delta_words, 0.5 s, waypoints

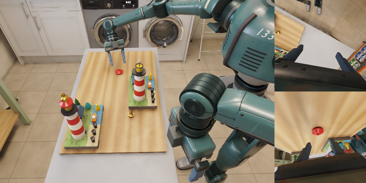R -115 670 877, 20 77 -60, 95 -1 31, 62. L 108 446 218, 0 100 0, 27 0 -96, 110. Base. Camera 1595, -1 72 69, 100 1 0

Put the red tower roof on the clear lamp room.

R left 3 down 20 tipaway 1 ccw 1 open 2 L right 0 B500500500
